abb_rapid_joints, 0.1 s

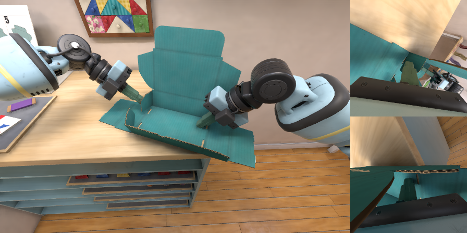R joints 98 42 -54 117 81 -80 87, 507 -99 865, 20 53 -83, -27 -78 -56, 0. L joints 128 37 -91 79 -49 66 -142, 597 94 896, -8 -70 -71, 9 -71 70, 0. Torso joints 283. Base. Head -3 46. Camera 230 -4 1185, 70 -4 -72, -5 -100 0
T_ROB_R: MoveAbsJ [98.1,42.1,-53.8,117.3,81.0,-79.6,86.5], vmax, fine, tool0;
T_ROB_R: g_MoveTo 0.0;
T_ROB_L: MoveAbsJ [128.2,36.6,-91.5,79.4,-49.0,66.0,-141.9], vmax, fine, tool0;
T_ROB_L: g_MoveTo 0.0;
Set_torso [283.3];
Set_base [0.0,0.0,0.0];
Set_head [-2.9,45.8];

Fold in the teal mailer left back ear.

T_ROB_R: MoveAbsJ [97.4,41.8,-54.9,116.8,80.4,-79.7,86.2], vmax, fine, tool0;
T_ROB_L: MoveAbsJ [128.8,35.4,-92.0,81.0,-49.2,64.4,-139.8], vmax, fine, tool0;
Set_base [0.0,0.2,0.0];
